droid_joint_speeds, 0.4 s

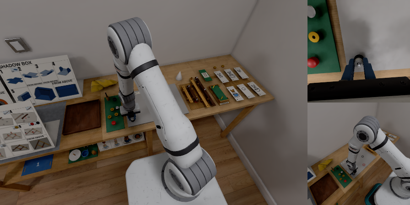R joints -21 44 121 1 15 19, 467 158 38, 0 0 -100, 2 -100 0, 21. Torso joints 580. Base. Head -14 53. Camera -4 132 803, 58 -14 -80, -24 -97 0

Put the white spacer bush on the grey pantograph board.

[0.01, 0.03, -0.01, 0.00, -0.03, -0.01, 0.99, 0.000, 0.000, 0.000, 0.000, 0.00, 0.00]
